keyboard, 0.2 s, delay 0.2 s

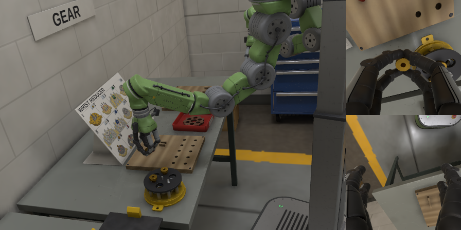R 372 616 1806, 0 100 0, -56 0 -83, 126, tips 18 -74 147, 18 74 147, -18 74 147, -18 -74 147. L -182 659 1071, 0 100 0, 79 0 -61, 0, tips 19 5 146, 18 -7 146, -18 -6 145, -18 6 146. Base. Camera 761, -6 44 90, 99 14 0

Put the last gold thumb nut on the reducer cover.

L> d14 s28 q24
